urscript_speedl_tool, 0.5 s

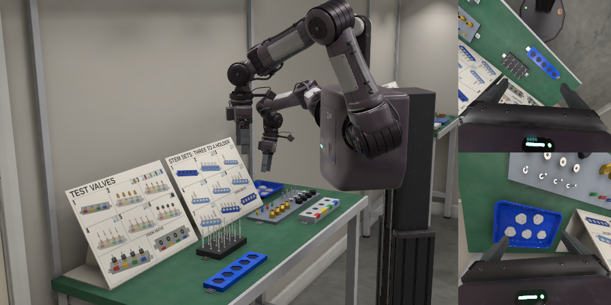R 145 613 2343, -16 97 -19, -22 -22 -95, 110. L 32 352 1619, 0 100 0, 10 0 -99, 110. Base. Camera 1519, 0 22 97, 100 2 0

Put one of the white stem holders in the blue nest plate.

speedl(in_tool([0.009, -0.077, 0.027, 0.25, 0.20, -0.25]), a=5) # right
rq_move(0) # right
speedl(in_tool([-0.001, 0.000, 0.000, 0.00, 0.00, 0.00]), a=5) # left
rq_move(0) # left
set_base([0.000, 0.000, 0.000])
